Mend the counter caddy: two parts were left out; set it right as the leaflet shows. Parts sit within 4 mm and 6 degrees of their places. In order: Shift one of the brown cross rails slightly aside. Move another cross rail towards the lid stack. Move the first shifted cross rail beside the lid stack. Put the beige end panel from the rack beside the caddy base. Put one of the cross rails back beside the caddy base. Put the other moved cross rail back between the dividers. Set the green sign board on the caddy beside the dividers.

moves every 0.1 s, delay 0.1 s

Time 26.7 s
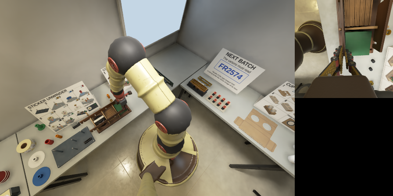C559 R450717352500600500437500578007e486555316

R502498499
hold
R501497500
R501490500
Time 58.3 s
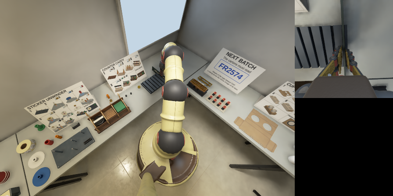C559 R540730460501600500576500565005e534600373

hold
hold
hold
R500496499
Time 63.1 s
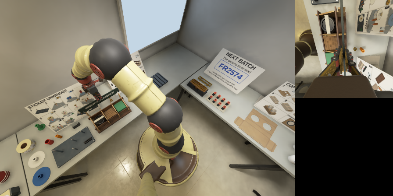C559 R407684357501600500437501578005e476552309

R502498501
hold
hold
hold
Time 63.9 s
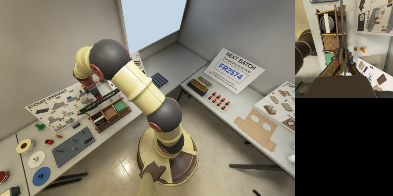C559 R407688358501600500437501578005e476553310

R503512500
R502512500
R502512500
R502514500
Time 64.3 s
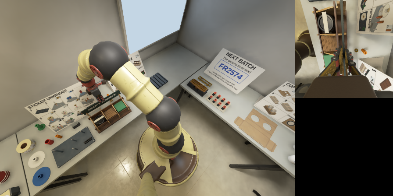C559 R408695358500600499437501578005e473557312

R501513500
R501511500
R501505500
hold
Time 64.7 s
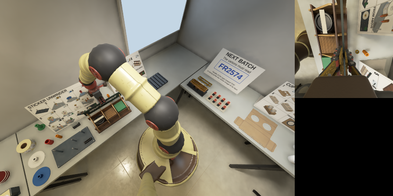C559 R408700358501600499437501578005e472559314

hold
R501498500500500500516
hold
hold
hold
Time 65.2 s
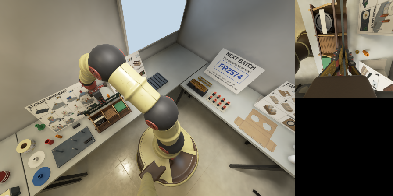C559 R408700358501600499437501578005e471559314

hold
hold
R502499499
hold
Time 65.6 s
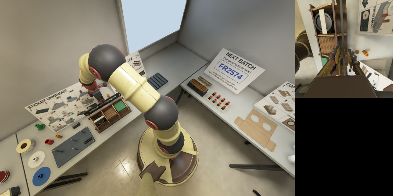C559 R408700358501600499437501578022e471559314

R502497500500500501540
R502491500500500501540
R502484500501500500540
R504474499501500500540
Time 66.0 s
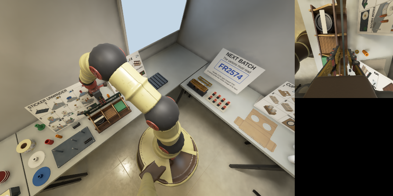C559 R408698358500600499437501578022e472559313

R508467497500500500540
R519469494500500500540
R529474491500500500540
R538478488500500499540
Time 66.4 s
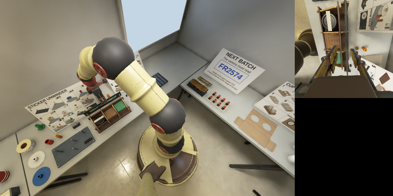C559 R415685355500600500437500578052e482549307

R542479488500500499540
R542481487500500500540
R539483488499500500540
R530487491499500499540
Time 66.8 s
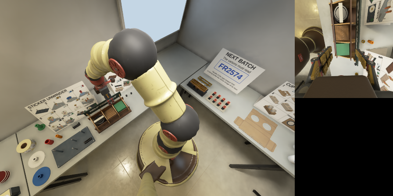C559 R430678351499600501437499578083e493543301

R519492495500500499540
R509496498500500499535
hold
hold
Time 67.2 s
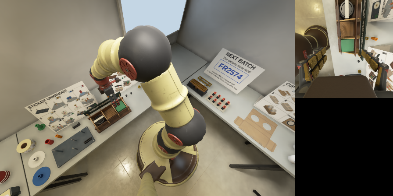C559 R437675349500600500437499578122e500539297

hold
hold
hold
R502498499
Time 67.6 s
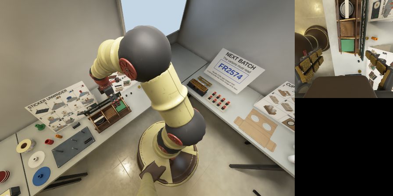C559 R437675349500600500437500578131e500539297

hold
hold
hold
hold
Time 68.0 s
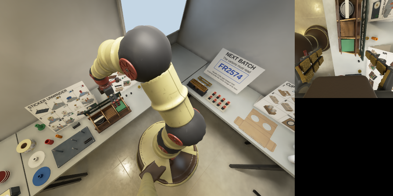C559 R437675349500600500437500578131e500539297

hold
hold
hold
hold
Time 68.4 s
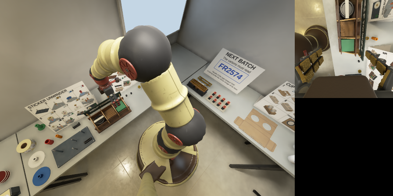C559 R437675349500600500437500578131e500539297

done
